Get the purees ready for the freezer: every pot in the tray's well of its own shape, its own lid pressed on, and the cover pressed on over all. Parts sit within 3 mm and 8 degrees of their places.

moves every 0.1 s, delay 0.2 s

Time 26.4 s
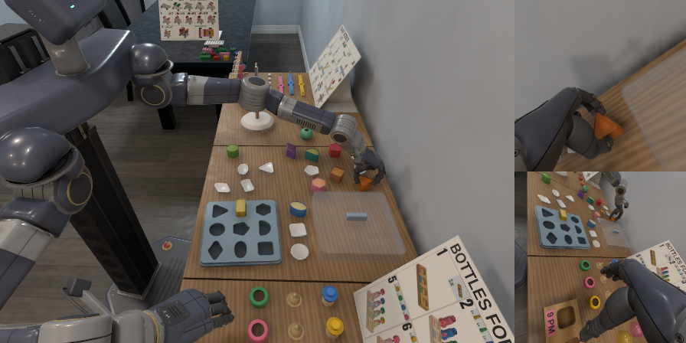C544 R469636296500600500567500574096t515488623i521606624m504606625r487607622l472604602e384618279 L591681430500600501400500496041t515481624i523427625m506424625r490460566l478461560e495617466

Lt501483496i499509498m500510497r500500497l501500497e500505501
L499495501m500511497r500500497
L499490502r500500497l500500498
L499482501i499507499r500500497l500500498
L497478501
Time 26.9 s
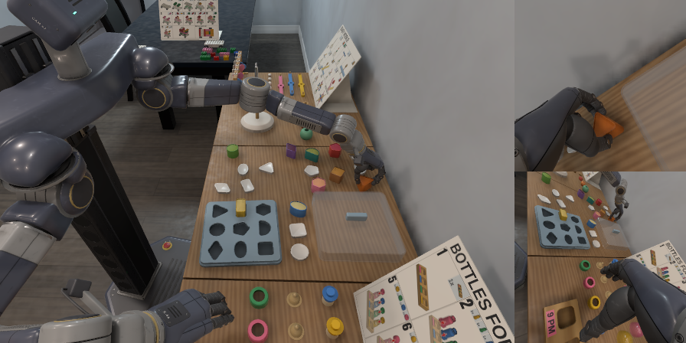C544 R469636296500600501567500574096t515488623i521606624m504606625r487607622l472604602e385619278 L591681430500600501400500496037t515478624i524429625m506424625r490460561l479461555e495618467

L493473499r500499497l500499498
L487471498
L478478495e496487519
L470488494
L466494493r500499499l500499499
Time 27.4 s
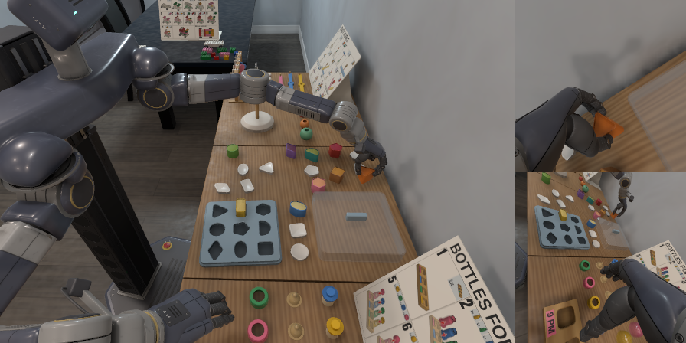C544 R469636296500600501567500574096t515488623i521606624m504606625r487607622l472604602e385619278 L587667429500600501400500496037t515478624i524429625m506424625r490459557l479460552e494610475

L465497493
L466499494e493496517
L466500495r499498499
L466499494
L465499494
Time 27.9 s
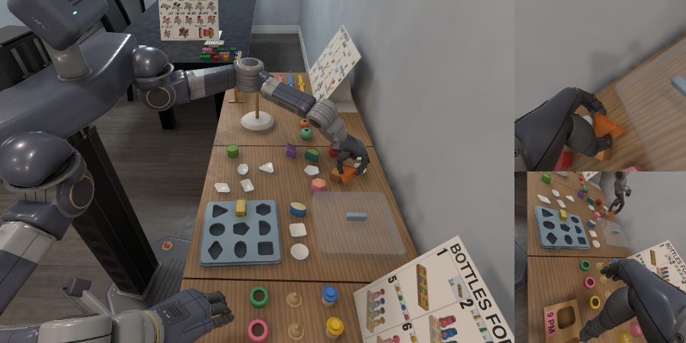C544 R469635296500600501567500574096t515488623i521606624m504606625r487607622l472604602e385619278 L571665425500600501400500496036t515478624i524429625m506424625r490459556l478459551e490608485

L465499494e495497510
L465500493
L465500493
L465501493e497498505
L465501493
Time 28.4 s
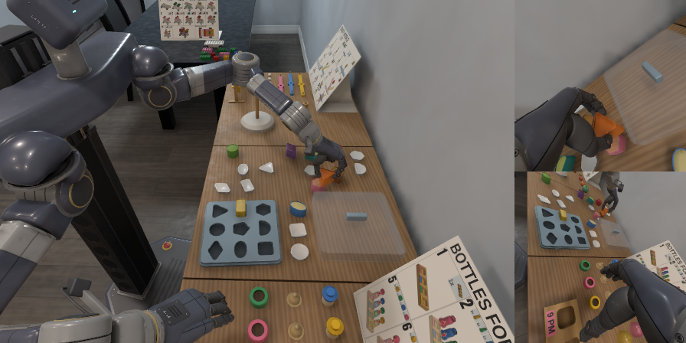C544 R469636296500600501567500574096t515488623i521606624m504606625r487607622l472604602e385619278 L552664421500600501400500496036t515478624i524429625m506424625r490457556l478459551e487607491

L466501493
L466502494e500501501
L466500494
L465499494
L465497494e502498496
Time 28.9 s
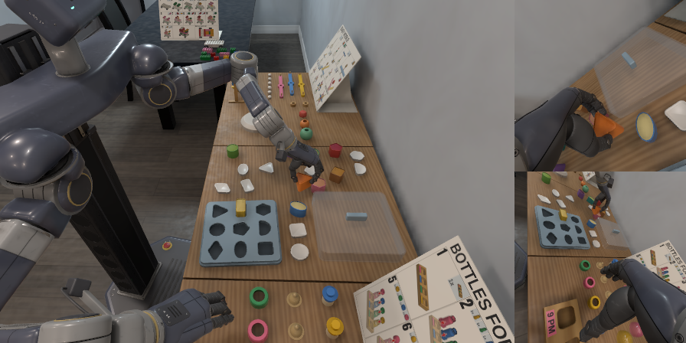C544 R469636296500600500567500574096t515488623i521606624m504606625r487607622l472604602e385619278 L533665417500600501400500496036t515478624i524429625m506424625r490457556l478459551e486607493

L464499493
L464500493t500484496
L465502493e505503490
Re502501499 L466501494
L466500494e508502485
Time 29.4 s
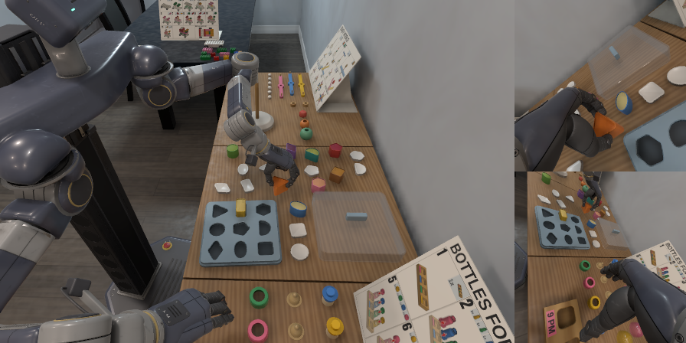C544 R469636296500600501567500574096t515488623i521606624m504606625r487607622l472604602e385619278 L513665412500600501400500496036t515478624i524429625m506424625r490457556l478459551e487608491

L465498493
L466496492
L466499493e509502476
L465501495e509491473
L465500495e510481467
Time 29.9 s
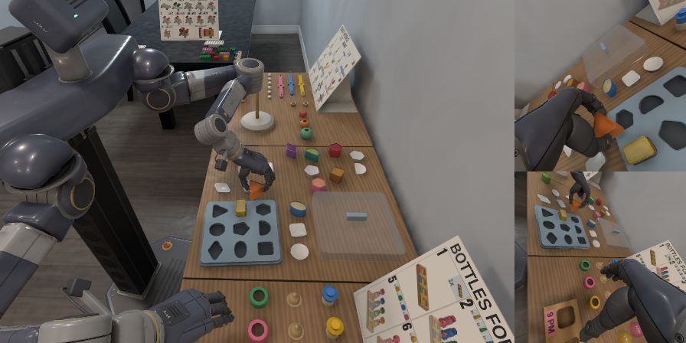C544 R470635296500600500567500574096t515488623i521606624m504606625r487607622l472604602e385619278 L495665408500600501400500496036t515478624i524429625m506424625r490457556l478459551e491610482

L465500494e509478461
Re502502499 L465501493e507479456
L467505493e503480453
L471510494e500486455
L481513497e498489467
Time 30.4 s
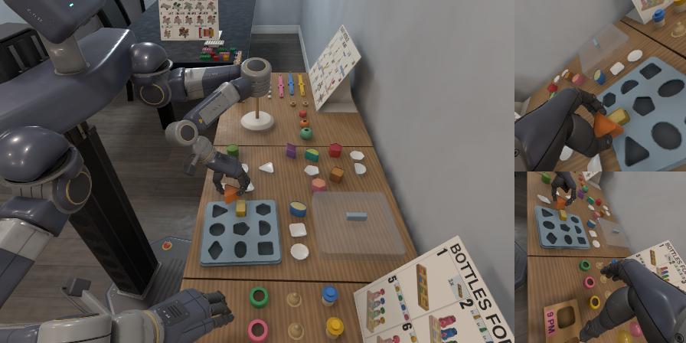C544 R469636296500600500567500574096t515488623i521606624m504606625r487607622l472604602e385618279 L476665404500600501400500496036t515478624i524429625m506424625r490457556l478459551e497601462

L492518500
L498515501
L500509500
hold
L499501501
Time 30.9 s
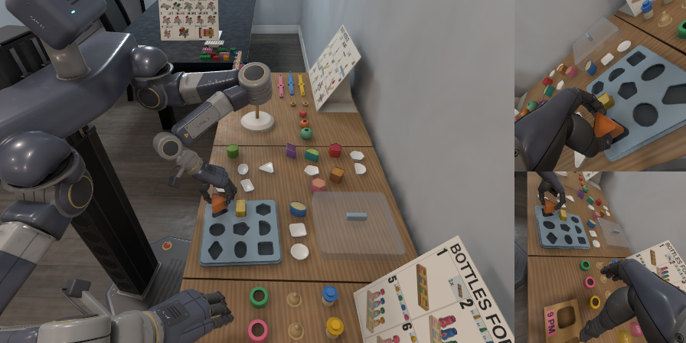C544 R469636296500600501567500574096t515488623i521606624m504606625r487607622l472604602e385619278 L467673401500600501400500496036t515478624i524429625m506425625r490457556l478459551e497599447

hold
L499499501
Le500496499
L499500501500501499500t502484497i498507498
L498501501499502499500
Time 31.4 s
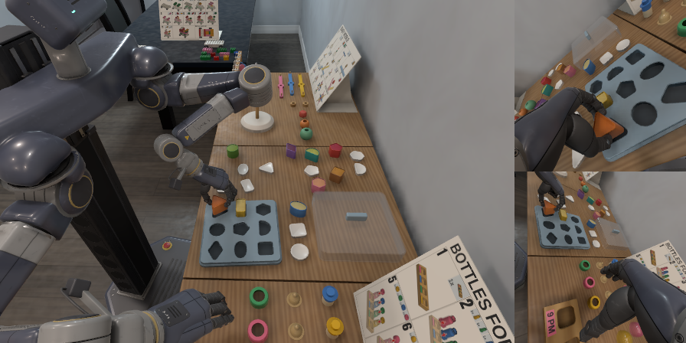C544 R469636296500600501567500574096t515488623i521606624m504606625r487607622l472604602e385619278 L467674401500600501400500496036t515478624i524429625m506425625r490457556l478459551e497600446

L497502501499502499500
L498502501499502498500
L499503501
L500503500
L500503501
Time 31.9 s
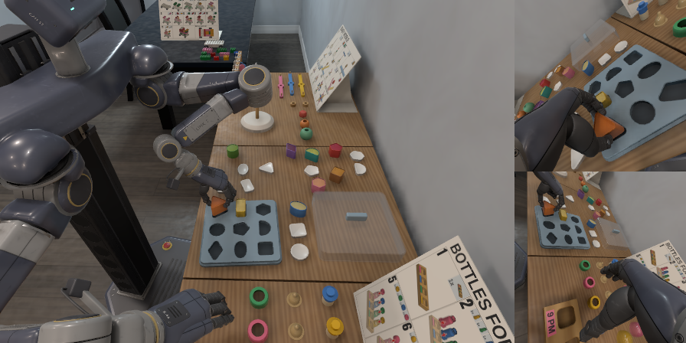C544 R469636296500600501567500574096t515488623i521606624m504606625r487607622l472604602e385619279 L467675401502600500400502499036t516479624i524430625m506425625r490457556l478459551e497599445

L499503501
L499503501
L499503501
L499503502
L499503501
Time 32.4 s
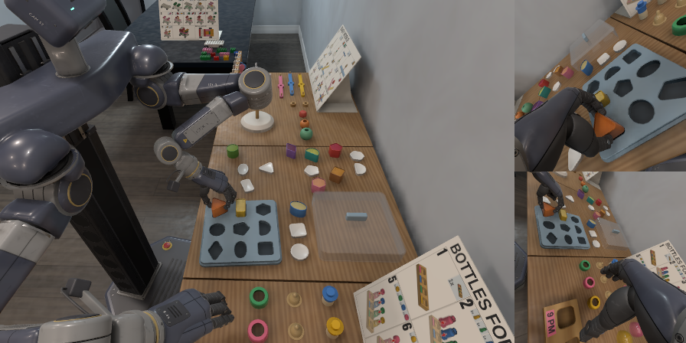C544 R469636296500600501567500574096t515488623i521606624m504606625r487607622l472604602e385619279 L467677401502600500400502499036t516479624i524430625m506425625r490457556l478459551e497601444

L499502501
L499502501
L499502501
L499502501t500483496
hold
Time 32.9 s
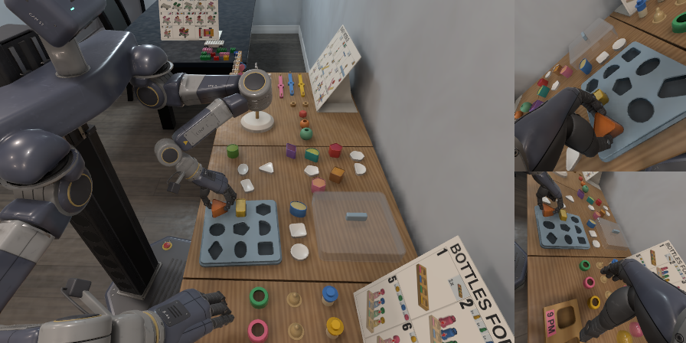C544 R469636296500600501567500574096t515488623i521606624m504606625r487607622l472604602e385619279 L467679401502600500400502499036t516479624i524430625m506425625r490457556l478459551e497602444

L500501501
L500501501
hold
L499501501
hold
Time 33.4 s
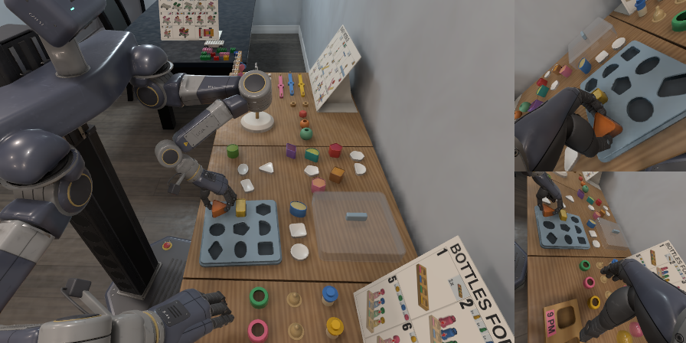C544 R469636296500600501567500574096t515488623i521606624m504606625r487607622l472604602e385619279 L467680401502600500400502499036t515479624i524430625m506425625r490457556l478459551e497603444

L499501501
L499500501
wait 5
Lt500491498i499504499m500506498
Lt500499500i500501500m500501500
Lt500501500i500499500m500499500
Lt500502500i500497500m500497500
Lt500503500i500496500m500496500
